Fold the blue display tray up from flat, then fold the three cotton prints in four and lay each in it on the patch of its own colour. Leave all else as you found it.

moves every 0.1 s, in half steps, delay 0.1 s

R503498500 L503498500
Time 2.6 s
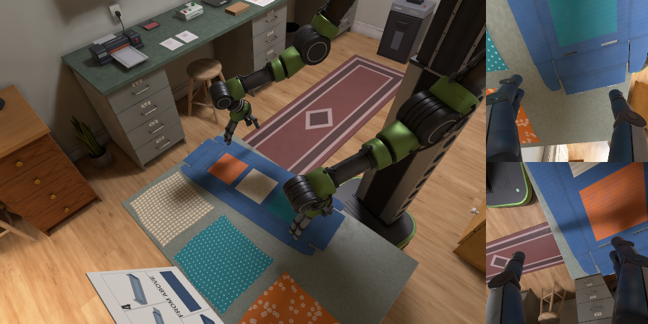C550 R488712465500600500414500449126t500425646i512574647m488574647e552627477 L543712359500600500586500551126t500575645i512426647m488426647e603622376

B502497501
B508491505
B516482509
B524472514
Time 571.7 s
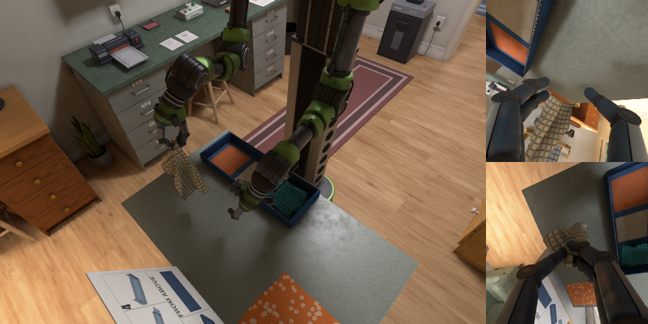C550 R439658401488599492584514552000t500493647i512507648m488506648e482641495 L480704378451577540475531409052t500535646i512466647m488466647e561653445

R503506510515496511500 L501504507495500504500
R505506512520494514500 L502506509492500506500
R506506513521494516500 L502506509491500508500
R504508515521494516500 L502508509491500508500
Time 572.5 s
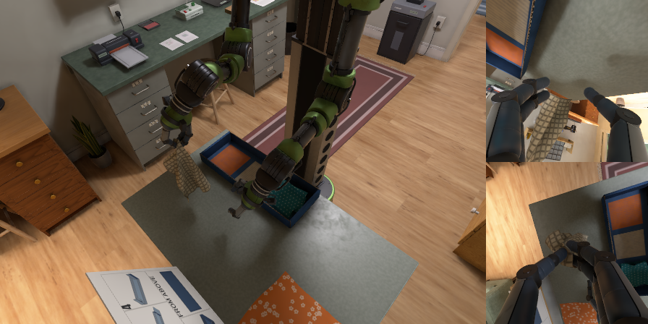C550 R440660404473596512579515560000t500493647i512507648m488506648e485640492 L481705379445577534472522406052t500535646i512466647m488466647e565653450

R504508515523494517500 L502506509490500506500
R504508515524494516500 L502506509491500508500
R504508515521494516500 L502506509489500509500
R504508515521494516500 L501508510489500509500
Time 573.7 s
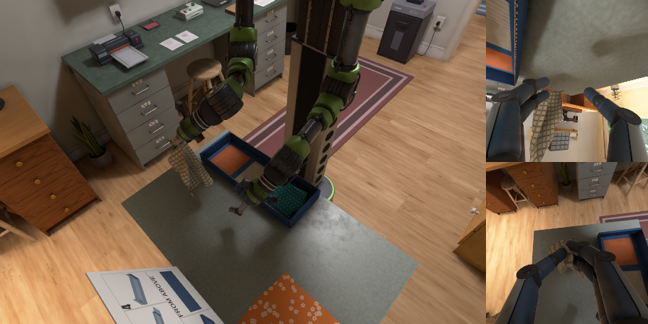C550 R442663410448576539569510572000t500493646i512507648m488506648e491639490 L482708380436573522471503404052t500535646i512466647m488466647e571654458

R506508516521494516500 L501508510491500508500
R506508516523494517500 L499506508491498508500
R503508516521494516500 L499506508491498508500
R503508513 L499504508
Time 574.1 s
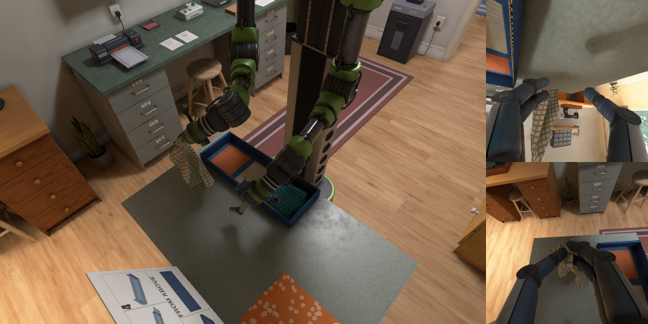C550 R443664412440566546566507575000t500493646i512507648m488506648e493639490 L482709381432571518471497404052t500535646i512466647m488466647e573653461

R501506510508498506500
hold
R498502504
hold
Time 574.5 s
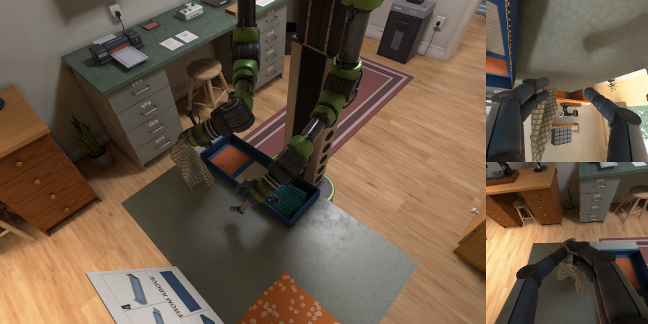C550 R443664413437561548564506576000t500493646i512507648m488506648e493639490 L483709381431570517471494404052t500535646i512466647m488466647e573653462

hold
hold
hold
L495500507
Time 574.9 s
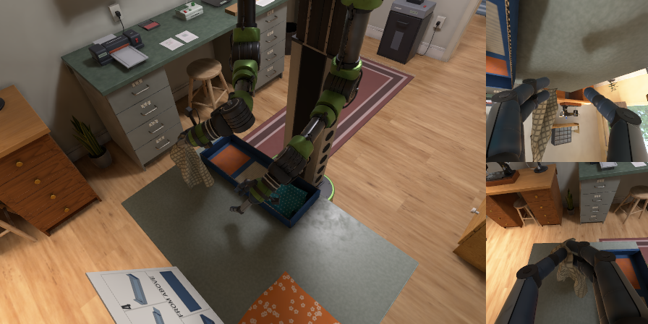C550 R443664413437561548565506576000t500493646i512507648m488506648e493639490 L483709381431570517471494404052t500535646i512466647m488466647e573653462

hold
hold
hold
hold
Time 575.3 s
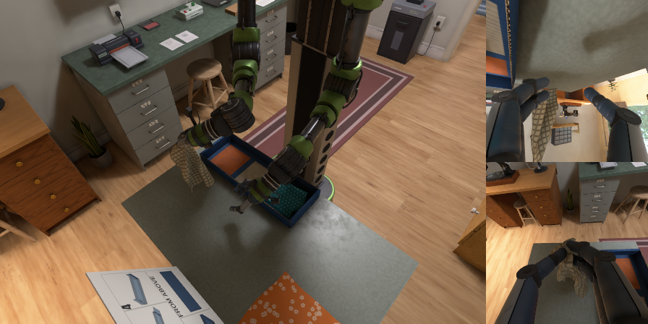C550 R443664413437561548565506576000t500493646i512507648m488506648e493639490 L482709382431570517471494404052t500535646i512466647m488466647e573653462

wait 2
R498498501493508498500 L496494517502492499500
R496494498486516499500 L493488529503484497500
R493490495480522498500 L491484539503478497500
R492490494477524498500 L491482542504474499500
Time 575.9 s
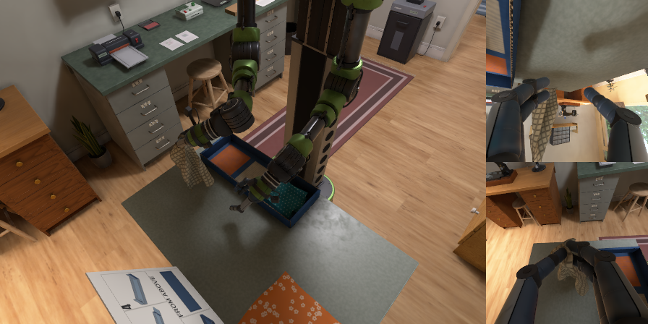C550 R443664412441564549569510571000t500493646i512507648m488506648e493638488 L482708384430571513477496403052t500535646i512466647m488466647e576653464

R491488492476524499500 L489482543504474499500
R492488491476524499500 L489482543504472499500
R492490491476524499500 L489484543506472498500
R494490492477526498500 L489484543504472499500
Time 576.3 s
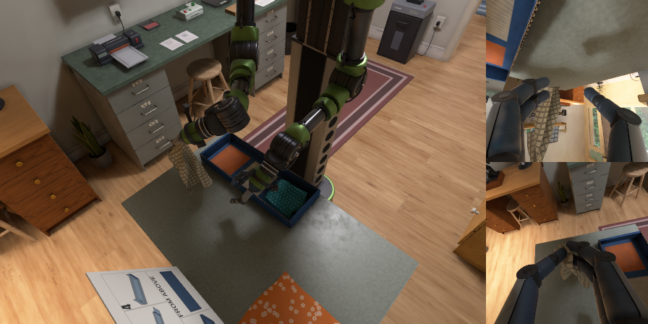C550 R442662410446570548577517561000t500493646i512507648m488506648e491635484 L482705389429571506490498401052t500535646i512466647m488466647e581652467

R492490494477526498500 L490486540504472499500
R492490494477526498500 L488488539503472503500
R492488494476524499500 L487492537500474506500
R492490494476524499500 L486496536498474510500
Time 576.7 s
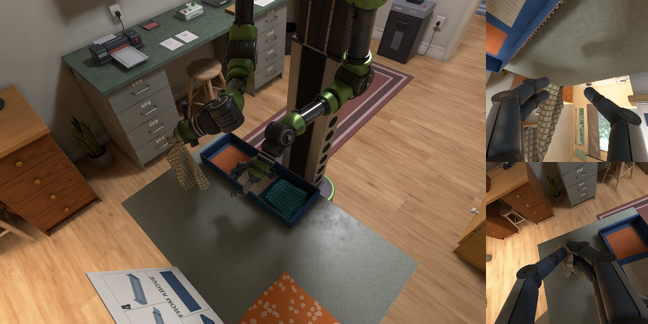C550 R441661408454576546585523547000t500493646i512507648m488506648e489632481 L481703394429570496505499400052t500535646i512466647m488466647e586651468

R494488492476524499500 L485498531496476511500
R494490492476526499500 L483502530495476512500
R494490492477526498500 L485502529495476512500
R492490494477524498500 L483502530493476514500
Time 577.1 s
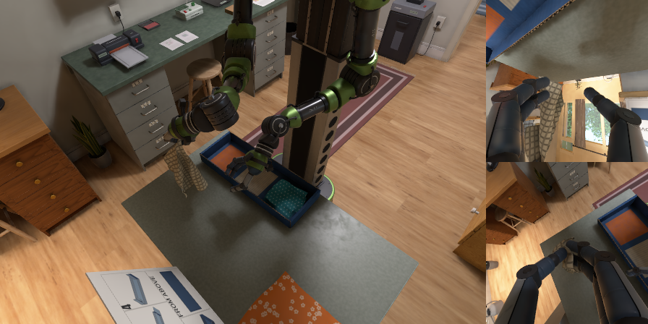C550 R440659406460582541590529532000t500493646i512507648m488506648e488630478 L479702397426566484519498402052t500535646i512466647m488466647e590651465

R493488495477524498500 L485500529493476514500
R493490495476524499500 L483500530493476514500
R493488495476526499500 L482500528495476512500
R492490494476526499500 L484500527495476512500
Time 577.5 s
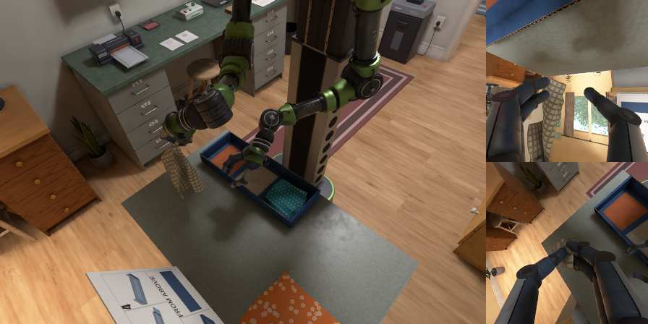C550 R439657405465587536594531516000t500493646i512507648m488506648e486628476 L476701401424559472533496406052t500535646i512466647m488466647e590651462

R492490494476526499500 L484500527495476512500
R494490492477524498500 L484500527493478514500
R495490494477524498500 L484498527493478514500
R493488495477524498500 L484500527493476514500
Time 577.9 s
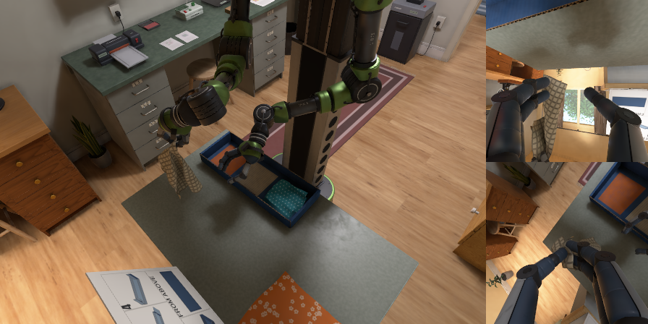C550 R438655402470591528595532496000t500493646i512507648m488506648e484626475 L474701405425552459546496411052t500535646i512466647m488466647e587652458

R493490495476526499500 L484498527495476512500
R492490494476526499500 L482500528495476512500
R493490495476526499500 L484500527495476512500
R495490494477524498500 L482500526495476512500
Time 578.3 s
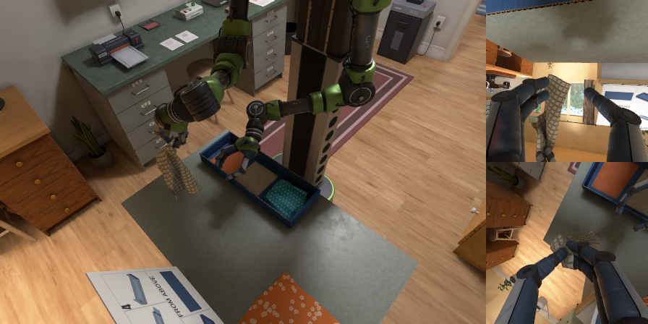C550 R438654401474594520593530481000t500493646i512507648m488506648e483625474 L472700408427546449557498418052t500535646i512466647m488466647e581653455

R495490494477524498500 L482500526493476511500
R495490494479524500500 L482500526493478511500
R495492497484518500500 L487500519495484510500
R496496501 L492502512
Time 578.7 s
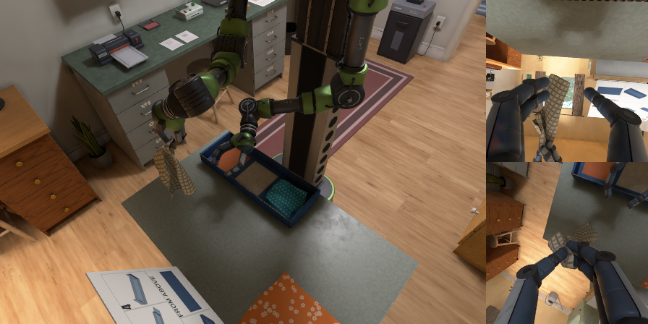C550 R437652399476596512590527465000t500493646i512507648m488506648e481624473 L469700412432539438567499426052t500535646i512466647m488466647e574653455

hold
hold
hold
hold
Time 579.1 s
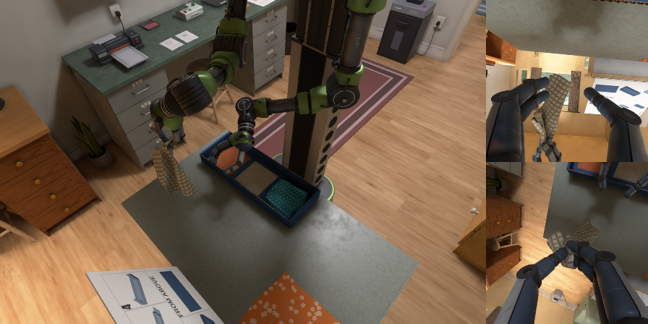C550 R436652398476597511589526462000t500493646i512507648m488506648e481623473 L469700412433537436569500427052t500535646i512466647m488466647e573654455

hold
R500502506 L498504501
R502502506
hold
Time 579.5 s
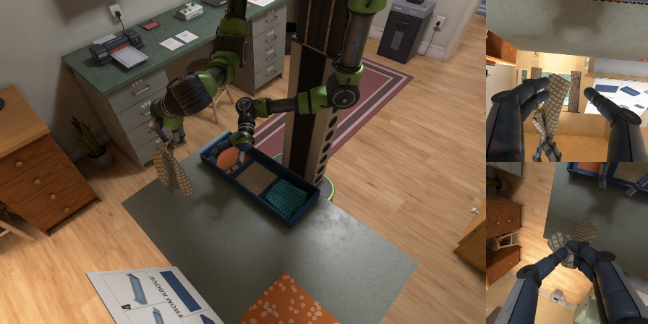C550 R436652398476597511589526462000t500493646i512507648m488506648e481623473 L469700412433537436569500427052t500535646i512466647m488466647e573654455

L500504503
hold
hold
hold
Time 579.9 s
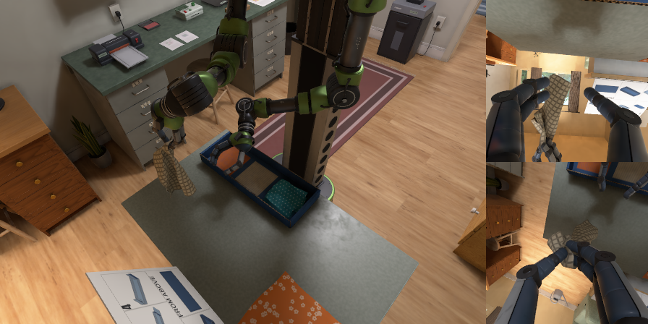C550 R437652398476597511589526462000t500493646i512507648m488506648e481623473 L469700412433537436569500427052t500535646i512466647m488466647e573654455

hold
hold
hold
hold
